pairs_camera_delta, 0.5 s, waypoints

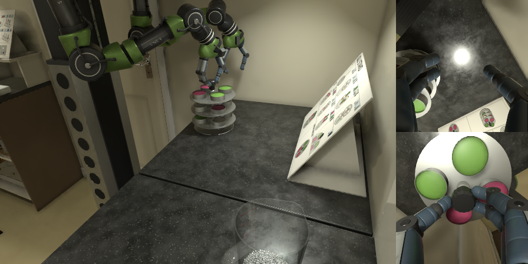R 52 -190 976, 8 87 48, -82 33 -47, 25, tips 0 -21 145, 12 21 146, -12 21 146. L 153 -273 1120, 8 88 48, 94 -22 25, 60, tips 0 39 145, 12 -38 146, -12 -38 147. Base. Camera 1353, -7 -88 -48

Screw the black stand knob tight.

R: position x=-1 y=+0 z=+1 rotation rx=+0.3 ry=+3.0 rz=+1.7 grip=+4 thumb thumb_x=+0 thumb_y=-3 thumb_z=+0 index index_x=+0 index_y=+2 index_z=+0 middle middle_x=+0 middle_y=+2 middle_z=+0 | L: position x=+0 y=+0 z=+0 grip=+1 thumb thumb_x=+0 thumb_y=-1 thumb_z=+0 index index_x=+0 index_y=+0 index_z=+0 middle middle_x=+0 middle_y=-1 middle_z=+0 | base forward=+0 left=+0 turn_left=+0.0
